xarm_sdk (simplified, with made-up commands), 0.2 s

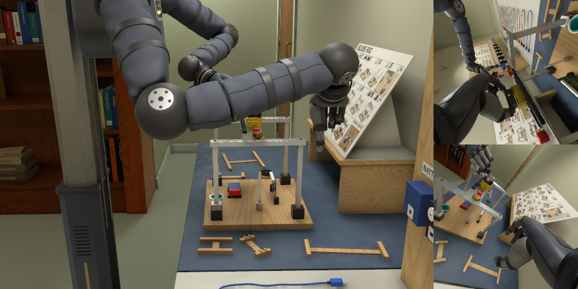R 480 -246 1089, 3 13 -99, 17 98 14, 38, tips 15 10 124, 15 82 125, 6 43 74, -10 40 66, -22 39 60. L 359 -7 1106, 90 -3 -44, 3 100 0, 21, tips 16 -22 125, 16 -71 125, 6 -45 63, -10 -43 56, -22 -42 51. Base. Camera 251 -1112 1362, 1 95 -30, 100 -2 -2
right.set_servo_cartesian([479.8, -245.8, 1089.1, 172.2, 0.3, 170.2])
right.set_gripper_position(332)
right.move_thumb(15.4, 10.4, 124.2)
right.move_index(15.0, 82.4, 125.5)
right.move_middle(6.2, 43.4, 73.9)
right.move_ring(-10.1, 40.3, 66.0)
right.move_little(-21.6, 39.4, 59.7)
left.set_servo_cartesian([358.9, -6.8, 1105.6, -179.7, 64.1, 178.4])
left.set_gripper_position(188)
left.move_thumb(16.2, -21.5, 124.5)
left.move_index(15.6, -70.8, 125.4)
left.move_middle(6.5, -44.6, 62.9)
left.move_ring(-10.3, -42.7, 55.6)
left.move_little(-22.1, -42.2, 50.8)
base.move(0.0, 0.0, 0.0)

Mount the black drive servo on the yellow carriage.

right.set_servo_cartesian([479.8, -245.5, 1089.2, 172.2, 0.3, 170.2])
right.move_thumb(15.3, 10.4, 124.2)
right.move_index(15.0, 82.6, 125.5)
right.move_middle(6.3, 43.5, 74.0)
right.move_ring(-10.1, 40.3, 66.1)
right.move_little(-21.4, 39.4, 59.8)
left.set_servo_cartesian([357.7, -5.4, 1105.5, -179.7, 64.1, 178.5])
left.set_gripper_position(52)
left.move_thumb(17.5, -38.6, 121.1)
left.move_index(17.5, -53.8, 121.2)
left.move_ring(-10.4, -43.0, 55.2)
left.move_little(-21.7, -42.2, 50.9)
base.move(0.0, -0.1, 0.0)
